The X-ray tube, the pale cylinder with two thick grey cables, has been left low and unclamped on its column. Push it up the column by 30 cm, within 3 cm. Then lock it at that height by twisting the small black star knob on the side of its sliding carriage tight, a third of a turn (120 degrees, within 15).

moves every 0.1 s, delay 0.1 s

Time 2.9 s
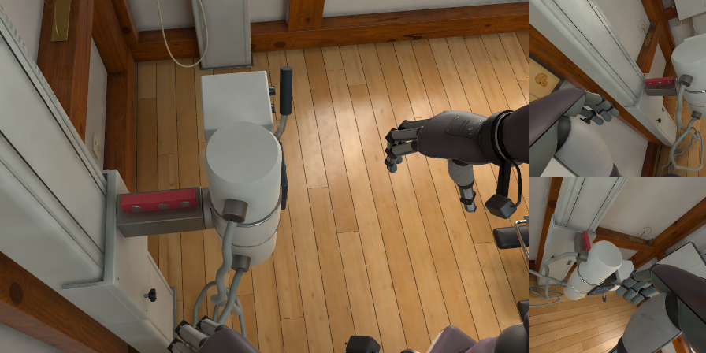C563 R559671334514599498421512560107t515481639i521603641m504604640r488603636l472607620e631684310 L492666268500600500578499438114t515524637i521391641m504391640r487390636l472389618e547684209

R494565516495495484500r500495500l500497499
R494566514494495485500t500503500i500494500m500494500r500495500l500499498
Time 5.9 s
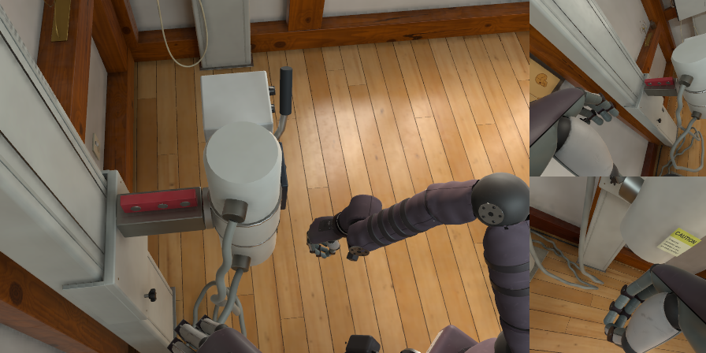C563 R541843366517598489403518518000t515538639i522546641m504545640r488546636l473549621e603706344 L492666268500600500578500438114t515524637i521391641m504391640r487390636l472389618e547684208

R478559507504499520500
R474556507505499520500
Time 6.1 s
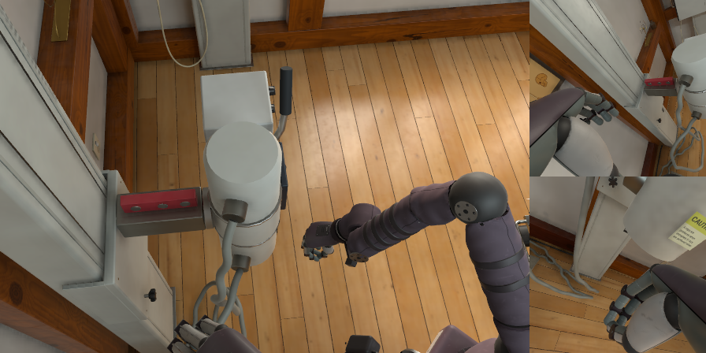C563 R536857368503600492402504517000t514542638i520547641m505545640r488546636l473549621e594718351 L492666268500600500578500438114t515524637i521391641m504391640r487390636l472389618e547684208

R470553507505499521500t505526488i498481490m500492496
R466550506506499523500t504524489i499482491m500493496
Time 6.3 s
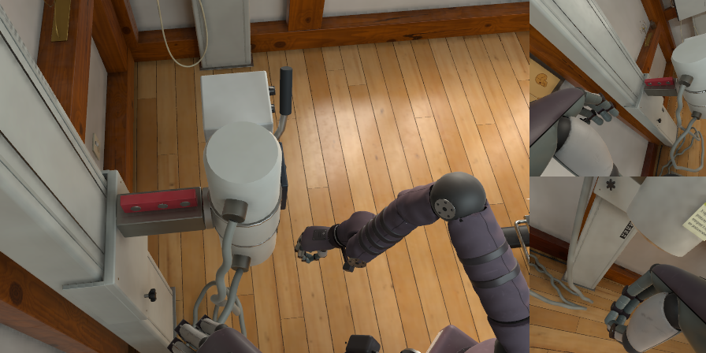C563 R531864369494600494402495517000t514543638i520548641m505545640r488546636l473549621e591723353 L492666268500600500578500438114t515524637i521391641m504391640r487390636l472389618e547684208

R463545505506500524500t503518492i498485493m500494497
R461539504506501524500t501500500i496497498m500498499
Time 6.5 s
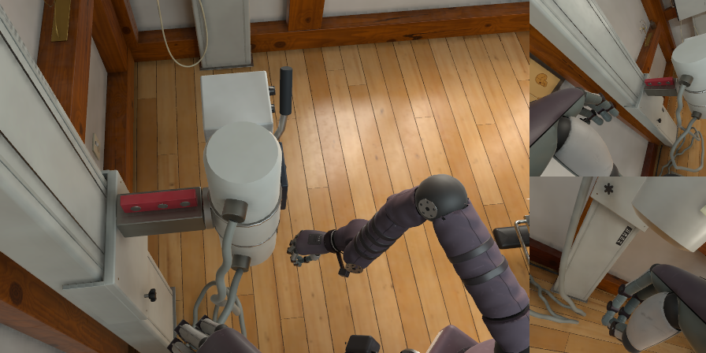C563 R525873370481598497403481516000t515548636i525542639m505545640r488546636l473549621e587734358 L492666268500600500578500438114t515524637i521391641m504391640r487390636l472389618e547684208

R459531503506501523500t500495502i496502501m499499500
R457523502506501523500t502505498i497495497m500496498
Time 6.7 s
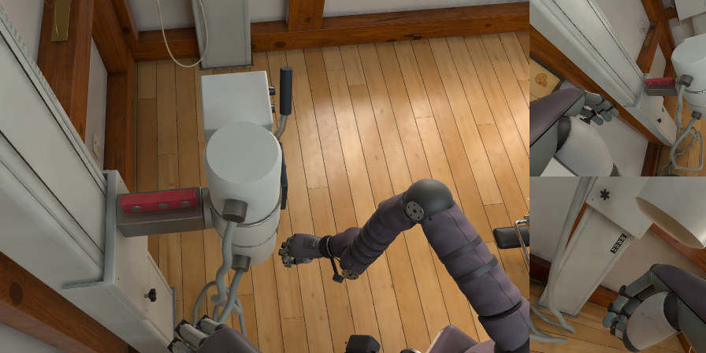C563 R515881371464593501408464515000t514547637i522544640m504546641r488546636l473549621e584751362 L492666268500600500578500438114t515524637i521391641m504391640r487390636l472389618e547684208

R456514501505500523500t503511496i498491496m501494497
R455506499505500524500t503508496i498493496m501495497
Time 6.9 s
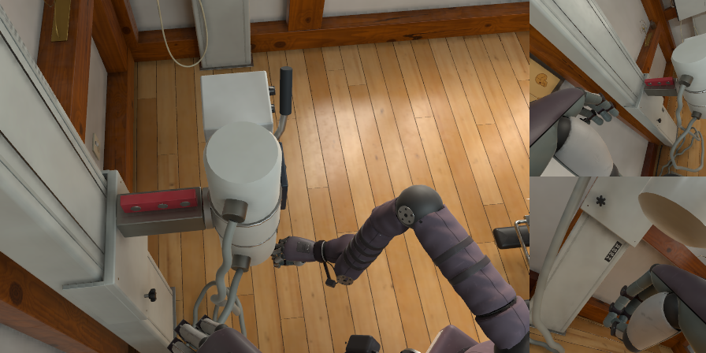C563 R507884371452588504414452514000t513547637i521543640m504546641r488546636l473549621e583761363 L492666268500600500578500438114t515524637i521391641m504391640r487390636l472389618e547684208

R455498498505500524500t503508497
R455490497505499524500t503504498i498495497m500496498
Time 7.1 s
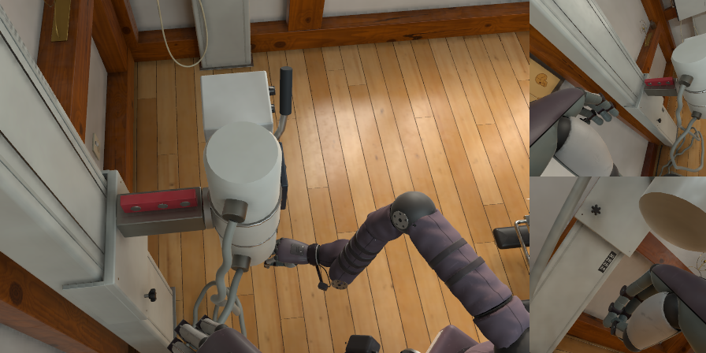C563 R501885371443582506419443513000t513548636i521543640m504546640r488546636l473549621e583766363 L492665268500600500578500438114t515524637i521391641m504391640r487390636l472389618e547684208

R457482497505498523500t504512495i498491495m501493497
R458474496505497523500
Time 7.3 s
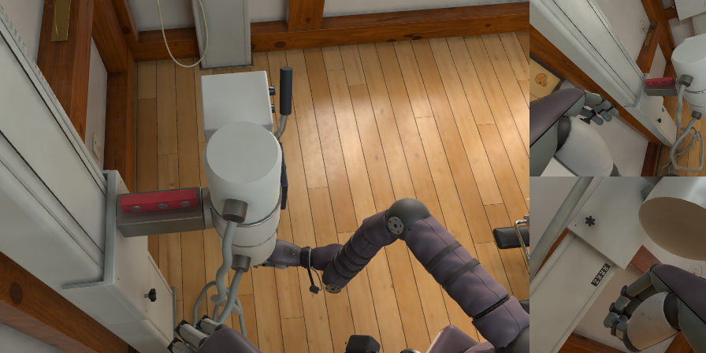C563 R492882371432573507428431511000t513548636i521543640m503546640r488546636l473549621e582773363 L492666268500600500578500438114t515524637i521391641m504391640r487390636l472389618e547684208

R462469494504497522500
R468467495503497519500t504509496i499492496m501494497
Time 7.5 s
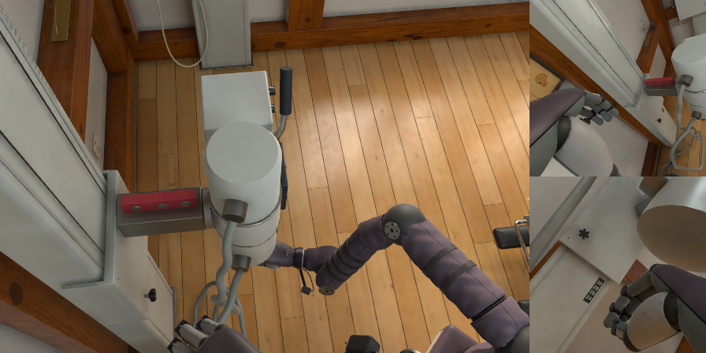C563 R484877370423563508438422507000t513548636i521543640m503547641r488546636l473549621e581779362 L492666268500600500578500438114t515524637i521391641m504391640r487390636l472389618e547684208

R476468496502497515500
R482472497501497510500t503508496
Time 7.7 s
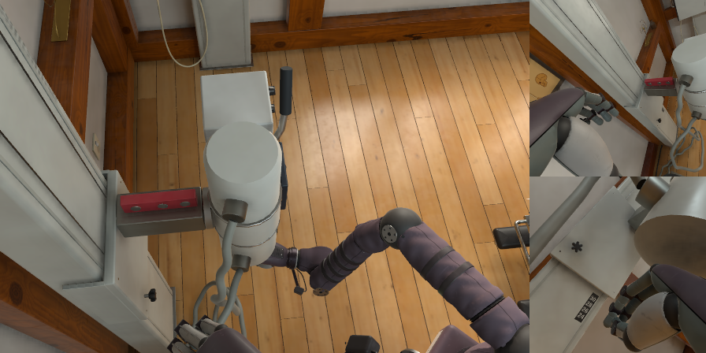C563 R479871369416554507447416505000t514548636i522543639m504546641r488546636l473549621e579782360 L492666268500600500578500438114t515524637i521391641m504391640r487390636l472389618e547684208

R489479498501498506500t503507497i498493497
hold
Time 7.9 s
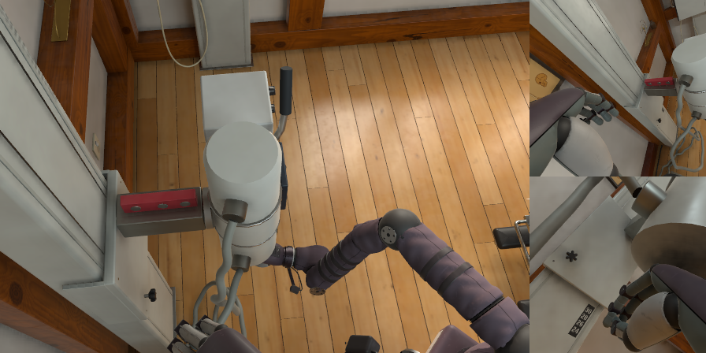C563 R476866369413549506451413503000t514548636i522543639m504546640r488546636l473549621e579782360 L492666268500600500578499438114t515524637i521391641m504391640r487390636l472389618e547684208

Rt503509496i497493496
R500499499t503507498i498494497
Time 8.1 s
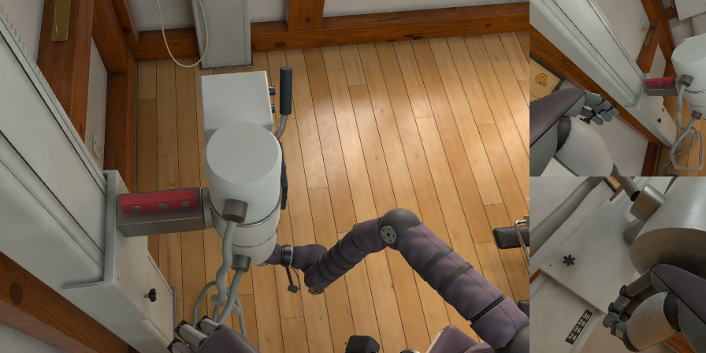C563 R475865369412548506453412503000t514548636i522543640m504546640r488546636l473549621e578781360 L492666268500600500578499438114t515524637i521391641m504391640r487390636l472389618e547684208

Rt503508497i498493497
Rt503510496i498492496
Rt502501499i499496498m501496498
R501499500
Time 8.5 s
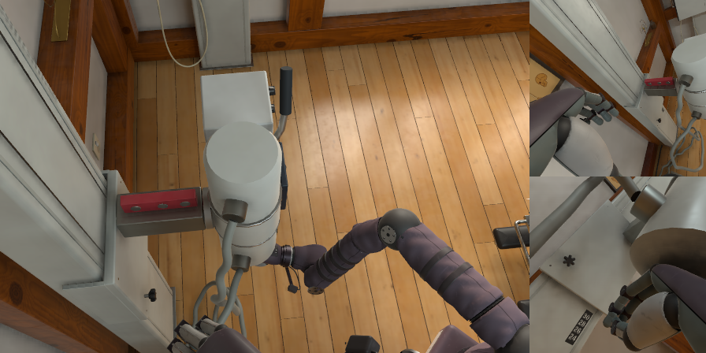C563 R474865368412547506453412503000t514548636i522543640m504547641r488546636l473549621e578781360 L492666268500600500578499438114t515524637i521391641m504391640r487390636l472389618e547684208

Rt503503498i499495497m501495498
R501498500t503512495i498491495m501493497
Rt504515493i497489494m501492496
Ri497490495
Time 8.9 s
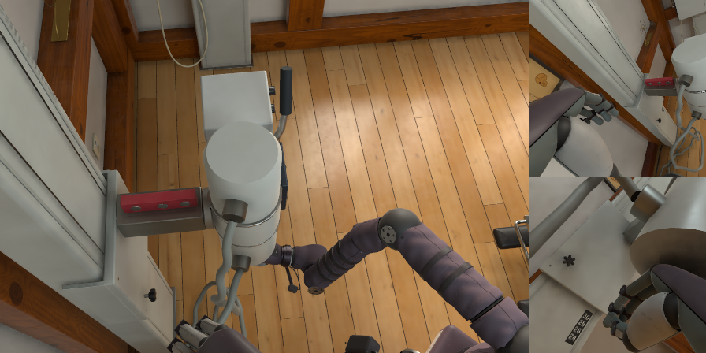C563 R475864369412547506453412503000t514548636i522543639m504546641r488546636l473549621e578781360 L492666268500600500578499438114t515524637i521391641m504391640r487390636l472389618e547684208

R501499499t503509496i498492496m500494497
Rt503511496i498491496m501493497
R501498499t503510496i498492496
R501492500t503505498i498495497m501495497
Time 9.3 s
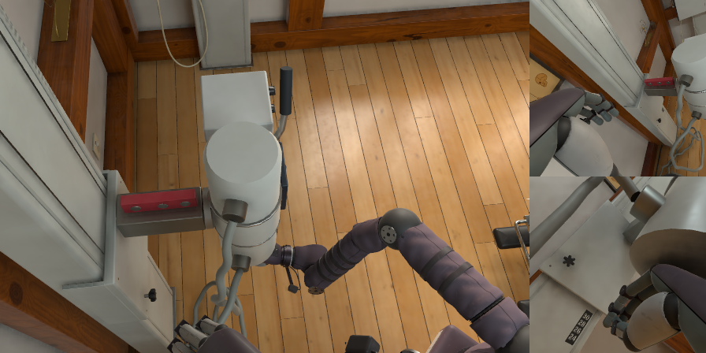C563 R475864368412547506453412503000t514549636i522543640m504547641r488546636l473549621e578781360 L492666268500600500578499438114t515524637i521391641m504391640r487390636l472389618e547684208

R500485500t502498501i499498499m500496499e497487500
R500477500t502501500i498496498m500496498
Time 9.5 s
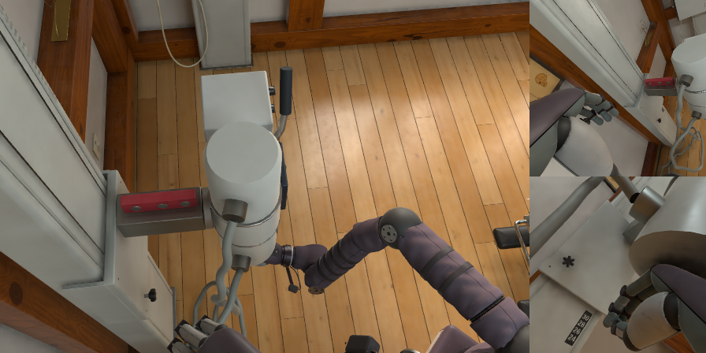C563 R475863368412548506452412503000t514548636i522543640m503547641r488546636l473549621e578779360 L492666268500600500578499438114t515524637i521391641m504391640r487390636l472389618e547684208

R499467501t503504498i498494497m501495497
R499452502t502498500i499498499m501497498
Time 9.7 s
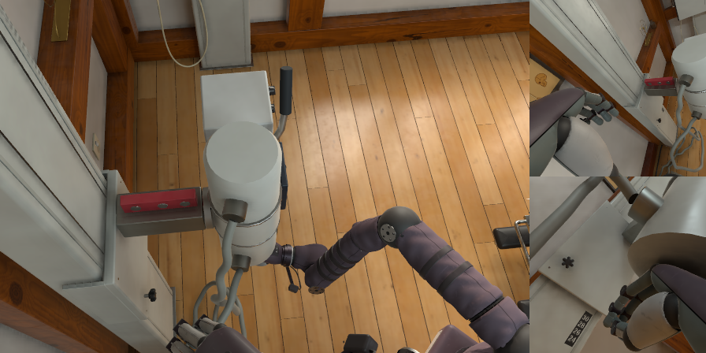C563 R475862368412547505453412504000t513548637i521543640m503546641r488546636l473549621e578778360 L492666269501600500578499438114t515524637i521391641m504391640r487390636l472389618e547684209

R500439502t503501499i499496498m501496498
R501429502t504511495i498491495m501493496
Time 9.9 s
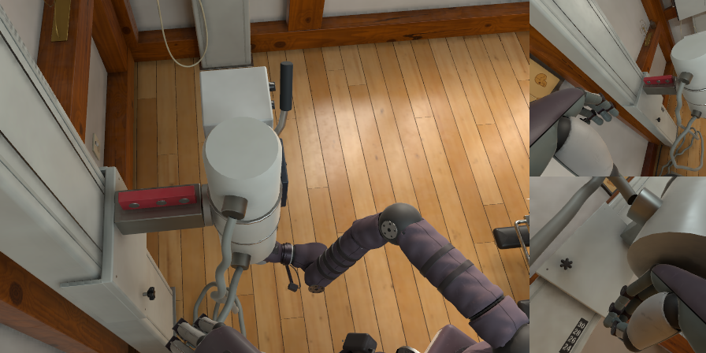C563 R474857368411545506455411504000t513548636i521543640m503546641r488546636l473549621e578776360 L492666269500600500578499438114t515524637i521391641m504391640r487390636l472389618e547684209

R501423502t504516493i498489494m501492496
R502421502 L502500499
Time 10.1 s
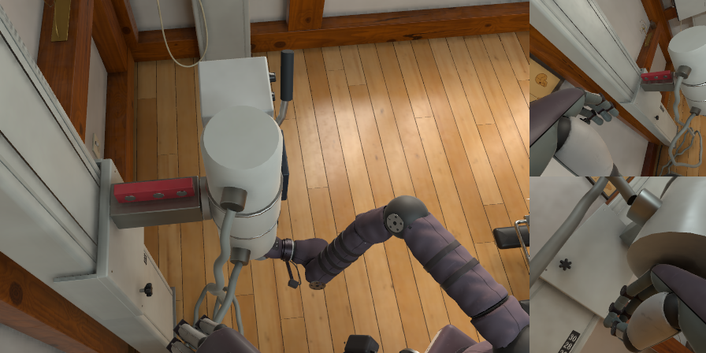C563 R474846368411544506456410504000t513548636i521543639m503546641r488546636l473549621e579768361 L492665268500600500578499438114t515524637i521391641m504391640r487390636l472389618e547684208

R502422503t504511496i498492496m501493497
R502423503t502503499i498496498m501495498
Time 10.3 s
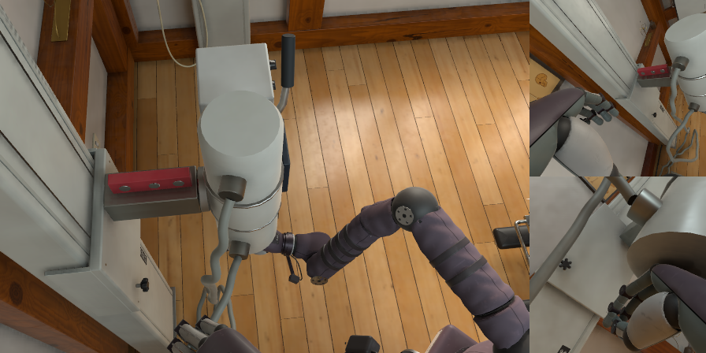C563 R474834368411545506456410503000t514549636i522542639m503546641r488546636l473549621e581757362 L492665268500600500578499438114t515524637i521391641m504391640r487390636l472389618e547684208

R502425502t502500500i498497499m501496498
R502426501t502498500i498498499m501497498
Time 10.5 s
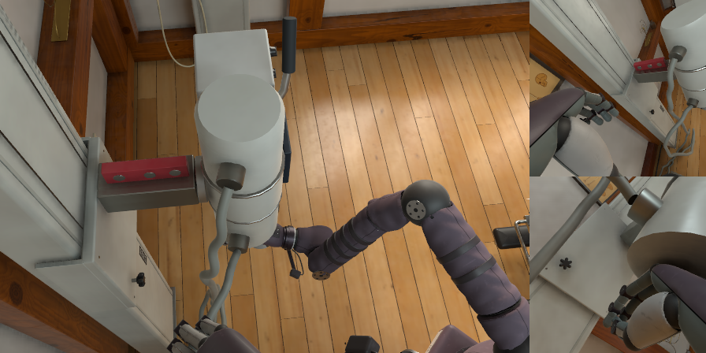C563 R474823369411545507455411503000t514549636i522543639m504547641r488546636l473549621e584747361 L492666268500600500578499438114t515524637i521391641m504391640r487390636l472389618e547684208

R502427500t502500500i498497499m501496498
R502431501t503507497i498493497m501494497
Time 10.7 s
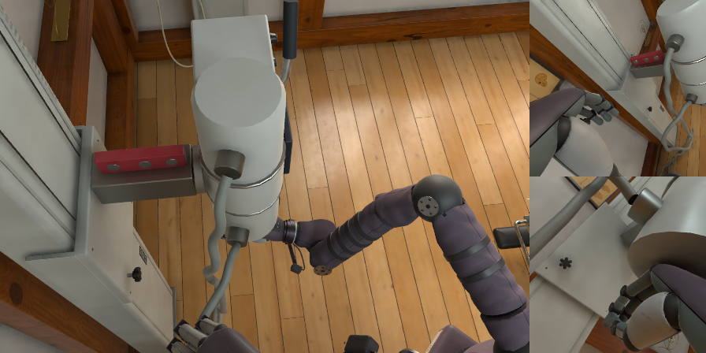C563 R474812369411545507455411503000t513548636i521543640m504547641r488546636l473549621e587738359 L492666268500600500578499438114t515524637i521391641m504391640r487390636l472389618e547684208

R502436501t504513494i498490495m501492496
R502446502t503508497i498493496m501494497
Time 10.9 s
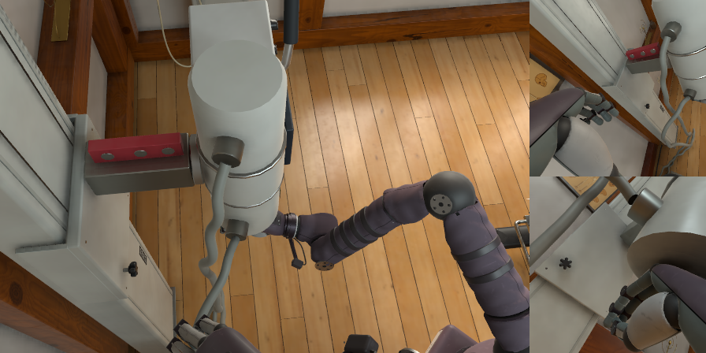C563 R474802369411545507455411503000t513548636i521543640m504547641r488546636l473549621e590730357 L492666268500600500578499438114t515524637i521391641m504391640r487390636l472389618e547684208

R502456502t503506498i498494497
R502468501
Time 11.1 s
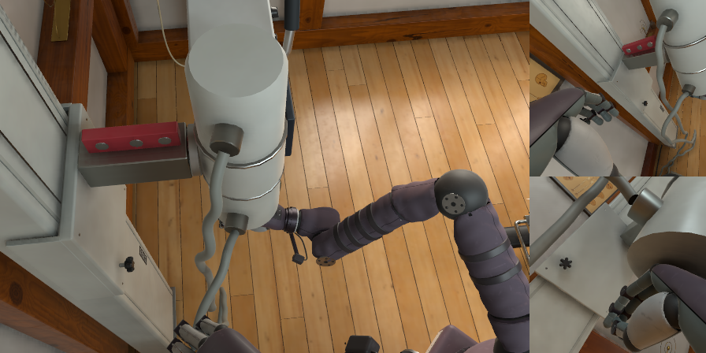C563 R474792369411545507455411503000t513549636i521543640m504547641r488546636l473549621e594722354 L492666268500600500578499438114t515524637i521391641m504391640r487390636l472389618e547684208

R502477501i499494497
Rt503503499i499495498m501495498
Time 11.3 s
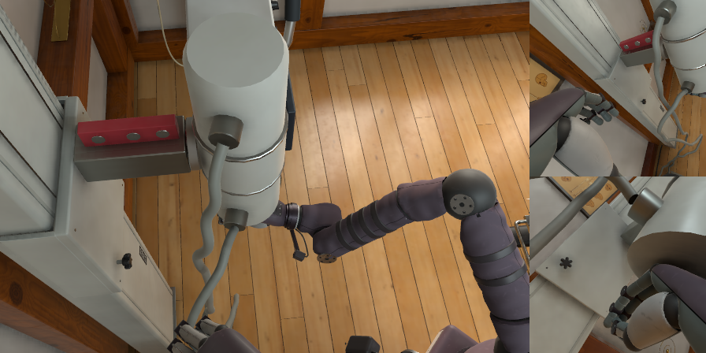C563 R474788369411546507454411503000t513549636i521543640m504547641r488546636l473549621e596719353 L492666268500600500578499438114t515524637i521391641m504391640r487390636l472389618e547684208

Rt503502499
Rt502500500i499497498m501496498
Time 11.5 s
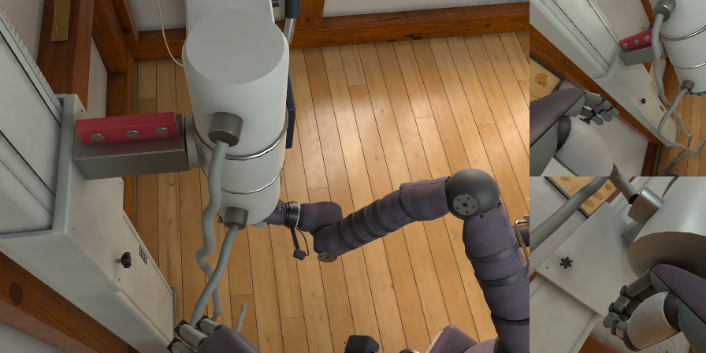C563 R474788369411546507454411503000t514549636i521543640m504547641r488546636l473549621e596719353 L492666268500600500578499438114t515524637i521391641m504391640r487390636l472389618e547684208

Rt502499501i499498499
Rt502502499i499496498
